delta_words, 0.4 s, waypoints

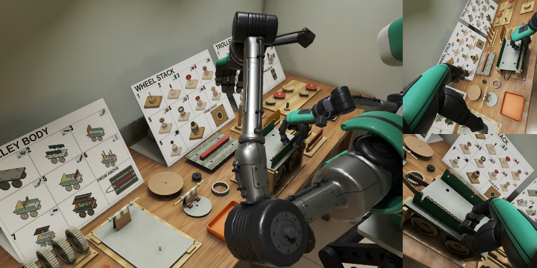R 288 686 989, -7 100 7, -82 -10 56, 14, tips 15 32 124, 24 61 125, 6 61 125, -10 42 61, -22 40 56. L 91 398 732, 0 100 0, 13 0 -99, 96, tips 15 12 123, 21 -106 124, 4 -106 125, -13 -107 122, -28 -104 102. Base. Camera 812, 0 55 83, 100 -1 0

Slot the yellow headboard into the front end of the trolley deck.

R up 27 away 2 open 1t500500500i500500500m500501500r500500504l501499504 L right 0 B500500500
